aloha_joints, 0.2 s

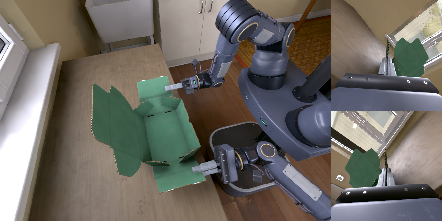R joints -31 71 -36 130 14 -96 64, 525 -172 73, 100 0 0, 0 -68 -74, 2. L joints 73 103 65 130 -32 -64 -52, 523 197 72, 100 1 0, 0 -68 73, 2. Torso joints 478. Base. Camera 628 332 612, -10 -58 -81, -97 24 -5
[1.268, 1.805, 1.127, 2.270, -0.564, -1.111, -0.905, 0.02, -0.539, 1.232, -0.627, 2.263, 0.249, -1.681, 1.113, 0.02, 0.478, 0.000, 0.000, 0.000]

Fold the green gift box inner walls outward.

[1.270, 1.810, 1.127, 2.269, -0.572, -1.108, -0.898, 0.03, -0.534, 1.229, -0.623, 2.264, 0.247, -1.683, 1.120, 0.03, 0.478, 0.000, 0.000, 0.000]
